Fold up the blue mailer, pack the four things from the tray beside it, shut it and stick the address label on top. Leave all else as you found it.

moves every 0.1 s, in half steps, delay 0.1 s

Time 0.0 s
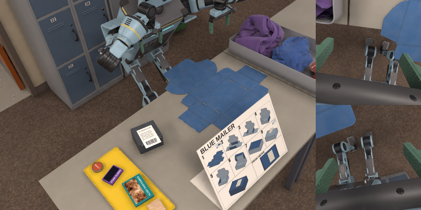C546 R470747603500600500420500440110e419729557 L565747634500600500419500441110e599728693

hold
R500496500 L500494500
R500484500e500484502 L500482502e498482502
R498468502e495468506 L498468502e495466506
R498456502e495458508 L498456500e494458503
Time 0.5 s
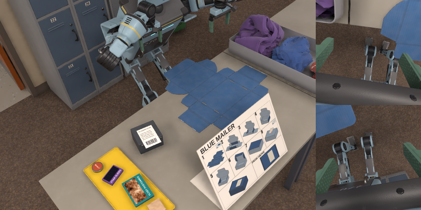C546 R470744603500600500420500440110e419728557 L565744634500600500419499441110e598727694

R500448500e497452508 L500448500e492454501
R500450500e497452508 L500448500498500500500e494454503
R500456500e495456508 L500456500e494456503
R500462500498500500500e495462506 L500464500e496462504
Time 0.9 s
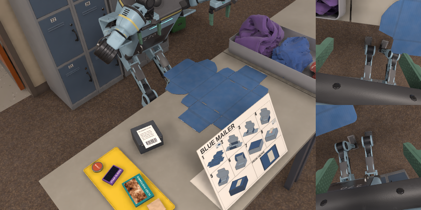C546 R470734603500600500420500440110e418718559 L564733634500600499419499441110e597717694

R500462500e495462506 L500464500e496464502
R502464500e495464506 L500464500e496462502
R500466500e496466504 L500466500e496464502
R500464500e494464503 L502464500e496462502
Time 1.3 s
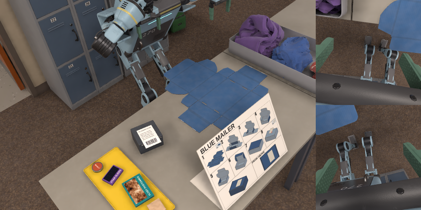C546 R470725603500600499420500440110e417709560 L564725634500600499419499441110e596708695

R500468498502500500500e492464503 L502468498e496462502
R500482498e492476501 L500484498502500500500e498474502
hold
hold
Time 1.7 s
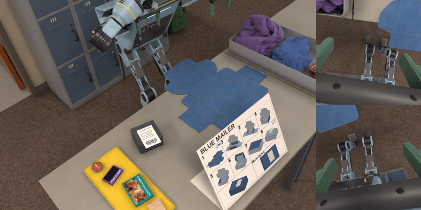C546 R470720603500600500420500440110e416702561 L565720634500600500419500441110e595701695

hold
hold
L500498500
B500499501
B502496503
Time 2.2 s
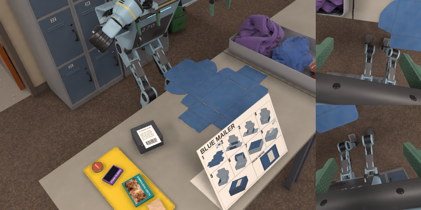C546 R470720603500600500420500440110e416702561 L565720634500600500419500441110e595701695

B505491506
R500500498 B508485510
B511479514
B513475517
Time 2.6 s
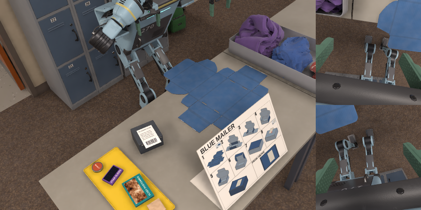C546 R470720600500600500421500439110e416702556 L564720632500600500421499439110e593701694

B515472519
B517469521
B518467522
B518466523
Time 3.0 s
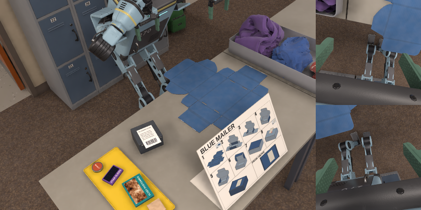C546 R470720588500600500424500434110e419702542 L561720626500600499424499435110e587701689

B519465524
R500500500 B519465524
B517468522
B516470520
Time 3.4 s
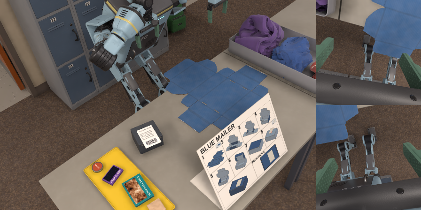C546 R470720573500600500430500429110e422702523 L559720617500600500429500429110e580701683

B514473518
B512477516
B510481513
B508486509
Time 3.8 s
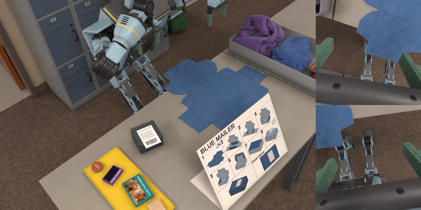C546 R471720561500600500434500425110e426702509 L557720611500600500433500425110e574701678

B504492506
hold
hold
hold
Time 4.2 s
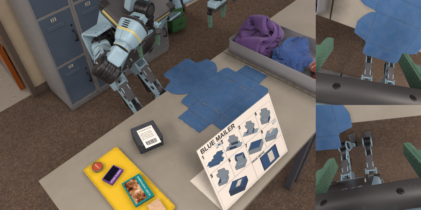C546 R472720557500600500435500424110e428702504 L557720608500600500435500424110e572701676

hold
hold
hold
hold
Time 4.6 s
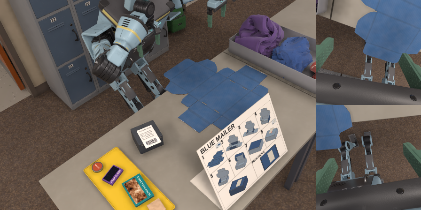C546 R472720558500600500435500424110e428702505 L557720609500600500435500424110e572701676

hold
L500500498
L503500492496502500500
L503500486492504497500
L506500483490506497500
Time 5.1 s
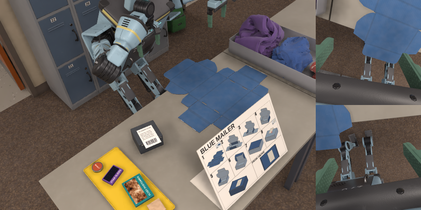C546 R471720558500600500435500424110e428702505 L557720608500600498434499425110e572701676

L508500477488508495500e500498502
L511498469485508492500e498494500
L514496463481510492500e500500502
L516494457477514490500e500500502
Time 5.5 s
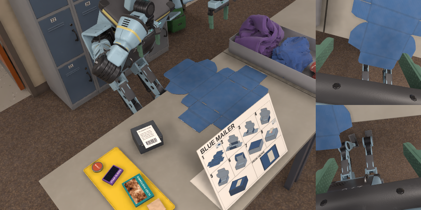C546 R471720558500600500435500424110e428702505 L559719602504599487430494429110e572700676

L519490452475516485500e500498502
L521486448474518483500e500500500
L526482442472520481500e500500502
L530478441470522477500e500498504
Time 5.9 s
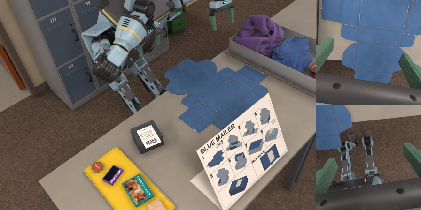C546 R471720558500600500435500424110e428702505 L564717591512594468420490441110e572700676

L532470441467524470500e501502508
L534466443467524468500e503508510
L536462447467524464500e503508512
L539456452466524460500e502508516
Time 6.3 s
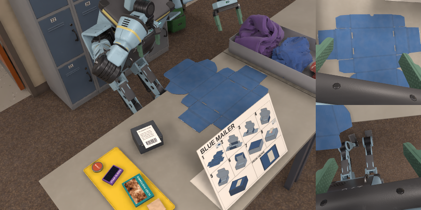C546 R471720558500600500435500424110e428702505 L571710578524579444409497458110e572701677

L541454458466524458500e504514523
L542452466467524454500e505520529
L541450476467524448500e505522531
L536448484470522445500e503518532
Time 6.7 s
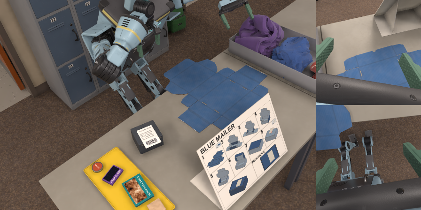C546 R471720558500600500435500424110e428702505 L580700569534552422406521473110e573703681

L529446491472522443500e502522534
L520446498472522439500e500520536
L512446505475522435500
L501448512477522431500
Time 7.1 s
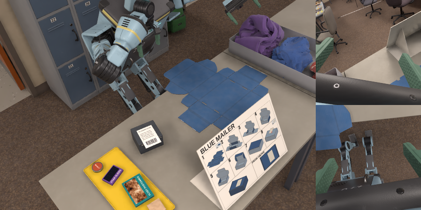C546 R471720558500600500435500424110e428702505 L586688568535517408420557480110e573708688

L486454517477520427500
L474460519480520422500
L462464520482520418500
L452468517483520412500
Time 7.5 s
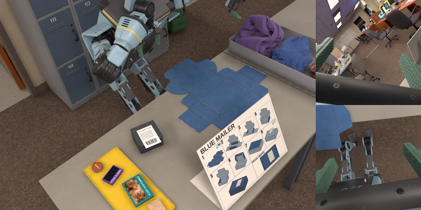C546 R472720558500600500435500424110e428702505 L582678572521486403462590479110e573713696

L438476512484520404500
L429482505484518398500
L422494496483518392500
L417508489484518386500
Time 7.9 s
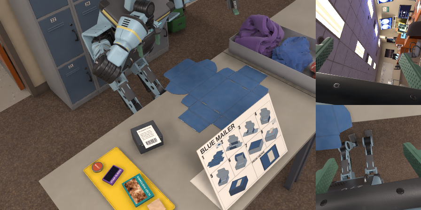C546 R471720558500600500435500424110e428702505 L568673574489470405530590468110e572714700

L419526490482520386500
L424542492482522386500
L432562493484524388500e503484470
L446574496485526392500e501478472
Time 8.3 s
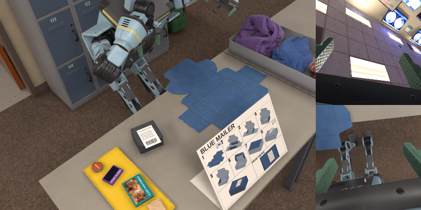C546 R472720558500600500435500424110e428702505 L551680571453484413582531451110e573712694

L462586502487528396500e501482474
L475594507490532398500
L491596513494536403500
L506596517495538409500
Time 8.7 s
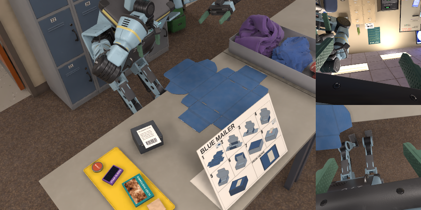C546 R471720558500600500435500424110e428702505 L543700572437523426565463433110e574708688

L520592520501538418500
L532588523504540422500e497478476
L541578526507540428500e496480477
L549568531511538435500
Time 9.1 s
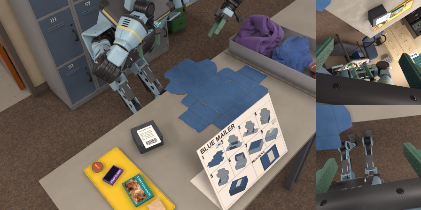C546 R471720558500600500435500424110e428702505 L548720577444562445509438422110e573705683

L553558534514536441500
L555548534518534448500
L555540534519534452500
L555530534518530458500
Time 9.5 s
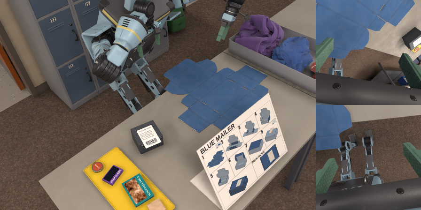C546 R471720558500600500435500424110e428702505 L560732584465587466462454420110e573703678

L551522533520526464500
L547514531519524468500
L543508529519522474500
L538506526518518478500e499500488
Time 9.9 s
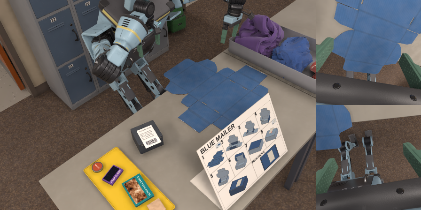C546 R471720558500600500435500424110e428702505 L571737592485598485437479425110e572700675

L532504521516514482500
L526500519514512485500
L520498516509508489500
L513498509507506493500
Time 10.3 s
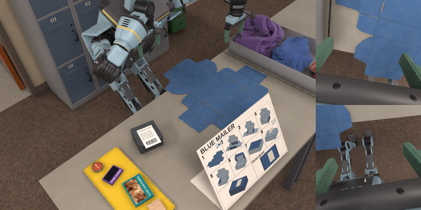C546 R472720558500600500435500424110e428702505 L578737596497600497428496431110e572699673

L507500507505504494500
hold
hold
R502500500500500500482 L500500500500500500488
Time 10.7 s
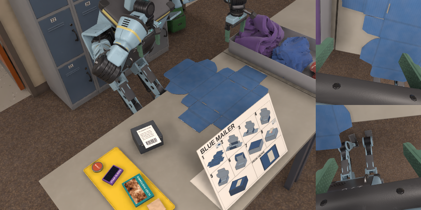C546 R471720558500600500435500424110e428702505 L579737598500600500426500433110e571698673

R502502500500500500463e492490501 L500500500500500500476
R502502500e486486501
R502500500500500500460e488488501 L500502500500500500485
R502502500e490490501
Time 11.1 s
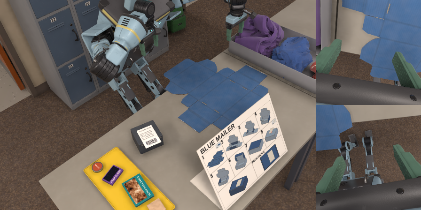C546 R472720558500600500435500424073e426700505 L579737598500600500426500433079e571698673

R502502500500500500470e490490501 L502500500500500500487
Re490490501
R502500500500500500477e490490501 L500500500500500500488
R502502500e490490501
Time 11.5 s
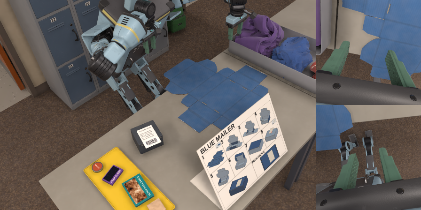C546 R472721558500600500435500424029e424698505 L580737598500600500426500433054e571699673

R504502500500500498478e490490501 L500500500500500500488
R506502501502500498500e488490501 L500502500
R514508497e494490503 L500502500500500500488
R547530495504502496500e508494505 L500502500
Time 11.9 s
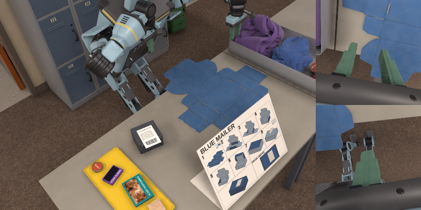C546 R473721558501600501435501424000e422695506 L580737598500600500426500433031e571698673

R583552493507504495500e530510501 L500500500500500500487
R598562490509504493500e548526501
R602566488509504493500 L502502500500500500487
R602564488509504493500
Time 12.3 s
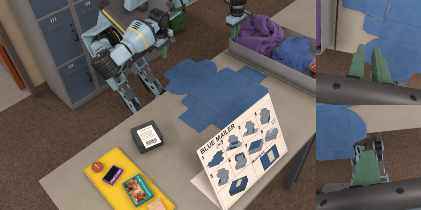C546 R491733556504600506433507426000e428697506 L580737598500600500426500433006e571699673

R602564488509504493500 L500506500
R600564490509504493500 L504532504
R602564490509504491500e555538514 L507560507
R602564490507504491500e553536516 L509572509
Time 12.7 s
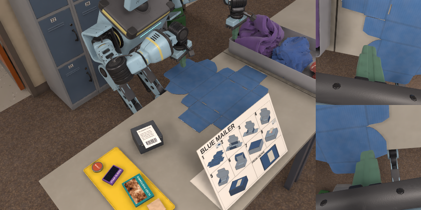C546 R513747554509599512432515429000e441707507 L580742598500600500426500433000e572700674

R602564488509504493500e556540522 L511574509
R602564488509504493500 L511574509
R602564488509504493500 L509576511
R602564490509504493500 L509576509
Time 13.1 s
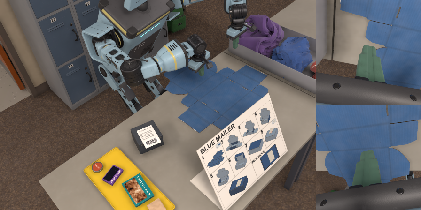C546 R536761551514597518431523432000e454715512 L583759600500600500426500433000e574707677

R602564490509504493500 L509574509
R600562490509504491500 L509572511
R593558492507504493500 L509568509
R559538494505504494500 L506544505500500500500
